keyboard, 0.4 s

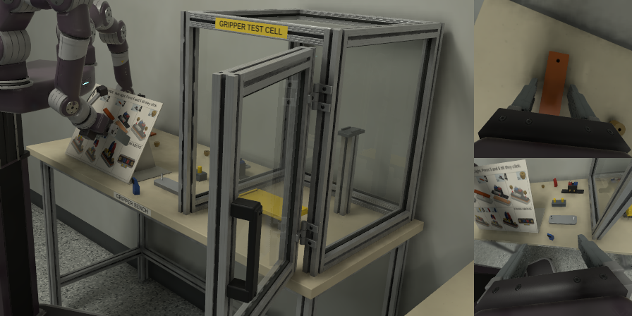R -346 477 1574, 38 61 70, 88 0 -48, 94. L -388 694 2358, 24 91 35, 83 0 -56, 60. Base. Camera 711, 1 32 95, 100 -4 0

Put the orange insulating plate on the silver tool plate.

L> f1 x31
